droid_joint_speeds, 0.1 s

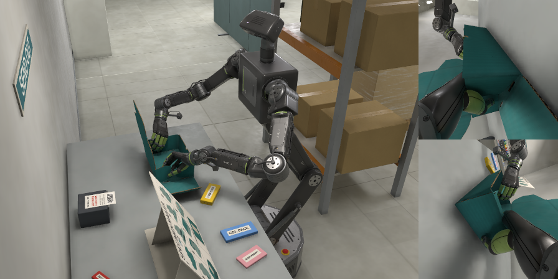R joints 37 33 -42 92 76 -55 -75, 532 -84 28, 49 16 -86, -10 99 13, 3, tips 21 42 122, 21 60 124, 5 60 124, -12 61 121, -28 62 109. L joints 38 52 -60 109 44 -26 -45, 523 146 37, 76 1 -65, -6 100 -6, 0, tips 16 -39 123, 21 -50 125, 3 -50 124, -13 -49 121, -29 -50 110. Torso joints 460. Base. Camera 792 1600 1119, -25 -81 -53, -95 31 -1

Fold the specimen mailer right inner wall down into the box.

[0.30, -0.10, -0.05, -0.27, 0.24, -0.51, 0.29, 1.00, 0.000, 0.000, 0.000, 0.000, 0.000, 0.000, 0.000, 0.000, 0.000, 0.000, 0.000, 0.000, 0.000, 0.000, 0.000, 0.00, 0.00, 0.00, 0.01, -0.01, 0.00, 0.00, 1.00, 0.000, 0.000, 0.000, 0.000, 0.000, 0.000, 0.000, 0.000, 0.000, 0.000, 0.000, 0.000, 0.000, 0.000, 0.000, 0.001, 0.000, 0.000, 0.00]
